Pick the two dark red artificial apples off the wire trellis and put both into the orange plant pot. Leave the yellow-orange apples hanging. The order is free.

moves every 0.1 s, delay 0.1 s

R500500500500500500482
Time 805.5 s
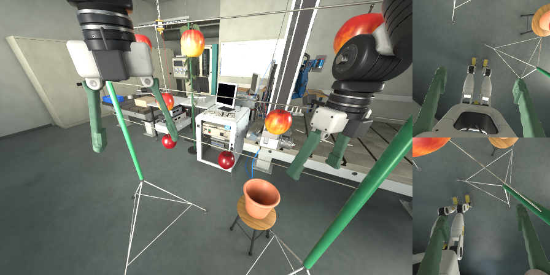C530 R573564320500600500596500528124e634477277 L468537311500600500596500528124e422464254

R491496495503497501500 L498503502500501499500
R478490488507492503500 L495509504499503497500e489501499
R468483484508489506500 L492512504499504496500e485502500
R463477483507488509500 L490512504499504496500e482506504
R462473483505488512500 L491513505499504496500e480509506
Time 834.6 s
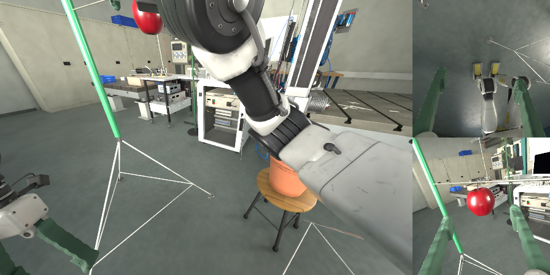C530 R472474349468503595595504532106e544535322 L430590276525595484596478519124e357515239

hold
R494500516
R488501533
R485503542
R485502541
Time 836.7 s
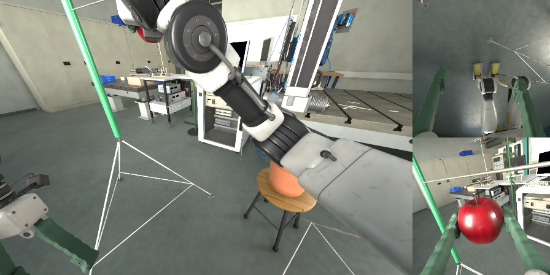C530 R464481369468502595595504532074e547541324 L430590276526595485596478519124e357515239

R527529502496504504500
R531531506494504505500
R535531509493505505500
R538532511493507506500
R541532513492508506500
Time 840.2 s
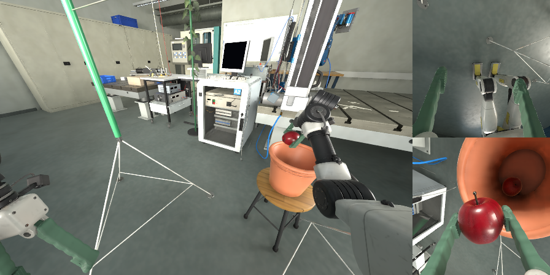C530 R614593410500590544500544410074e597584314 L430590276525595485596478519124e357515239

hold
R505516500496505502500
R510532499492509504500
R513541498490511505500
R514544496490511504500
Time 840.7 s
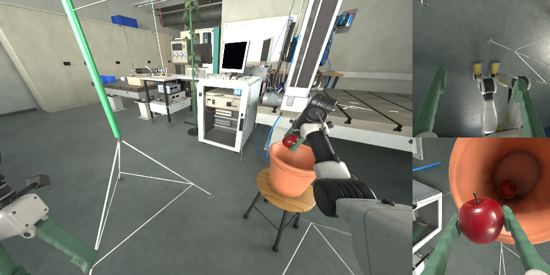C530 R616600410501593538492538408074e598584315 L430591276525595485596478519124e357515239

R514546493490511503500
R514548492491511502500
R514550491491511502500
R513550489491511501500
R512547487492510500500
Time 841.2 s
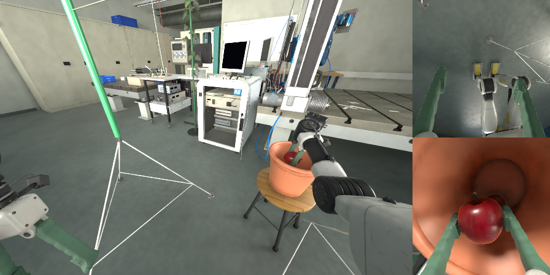C530 R624626407500598519470518406074e597582316 L430591276525595485596478519124e357515239

R512545486493510499500
R511542487494509499500
R509538488494508499500
R507532490495506499500
R506526493497505499500
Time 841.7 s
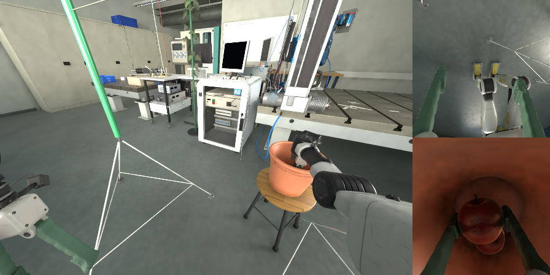C530 R630651400503600504453505412074e597579317 L430591276525595485596478519124e357515239

R504518497
R503511501
R501505502500500500500
hold
R500501500
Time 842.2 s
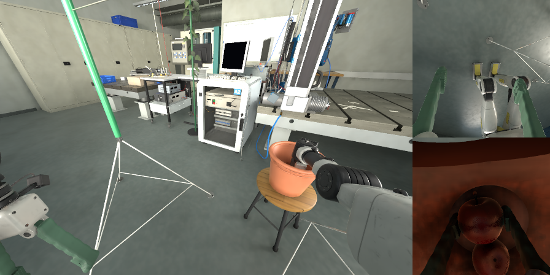C530 R632660398504600501449503414074e599575319 L430591276525595485596478519124e357515239

hold
hold
hold
R500501500500500500520
hold
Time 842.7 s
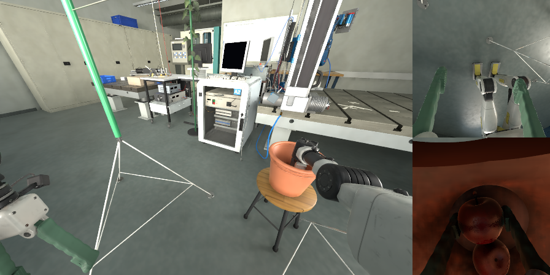C530 R632660398503600501449503414074e599575319 L430591276525595485596478519124e357515239

hold
hold
hold
hold
R500498500
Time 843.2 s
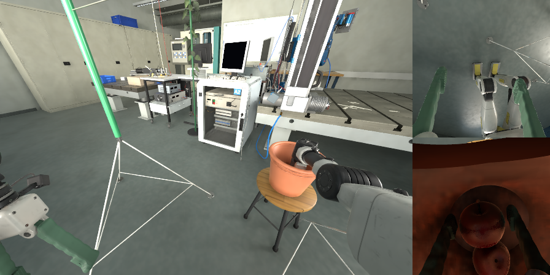C530 R632660398503600501449503414094e599575319 L430591276525595485596478519124e357515239

R500488500
R499476500
R498467501
R497462502499500499500
R496458506500500498500
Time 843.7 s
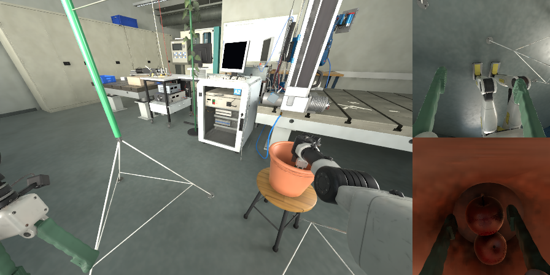C530 R632651398503600502449503414094e598576318 L430591276525595485596478519124e357515239

R495455509501500498500
R494454511501500498500
R494453512502500499500
R494451514503500499500
R495451514503500498500
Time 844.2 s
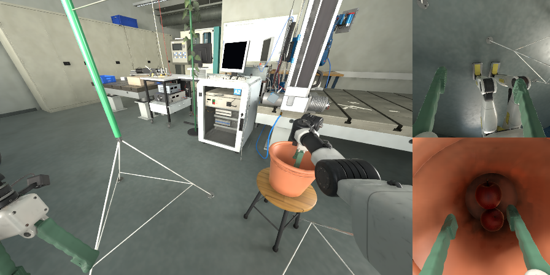C530 R629626403507600505450507414094e598569321 L430591276525595484596478519124e357515239

R496451513503500498500
R496452512504500498530
R497454511505500498500
R498456510504500499500
R499459509504500499500
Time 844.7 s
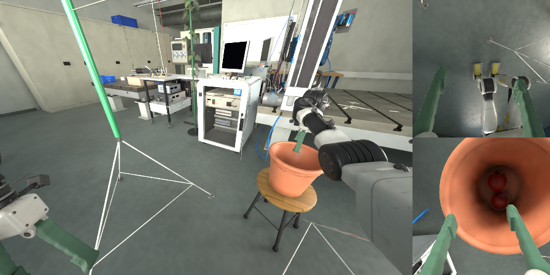C530 R627599411511599512450516415094e598557324 L430591276525595484596478519124e357515239

R499464507504500498500
R499479505
R500494502
hold
hold
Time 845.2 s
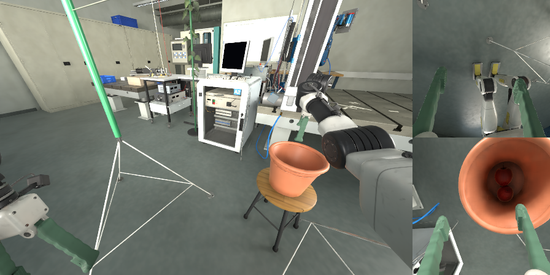C530 R626584414513598517450521416124e598549326 L430591276525595485596478519124e357515239

hold
hold
hold
hold
hold
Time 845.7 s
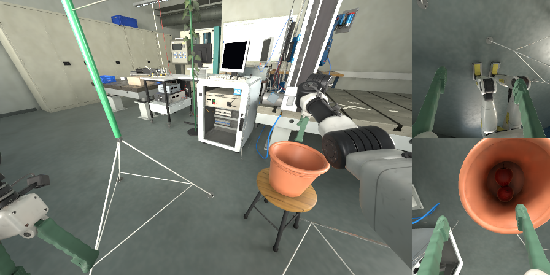C530 R626584414513598517450521416124e598549326 L430591276525595485596478519124e357515239

hold
hold
hold
hold
hold
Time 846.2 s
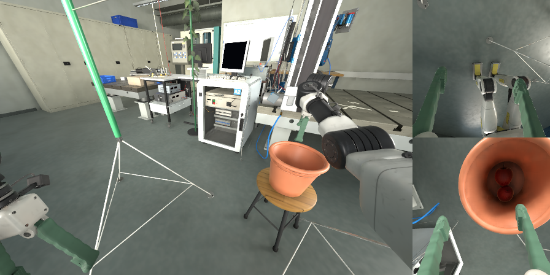C530 R626584414513598517450521416124e598549326 L430591276525595485596478519124e357515239

done
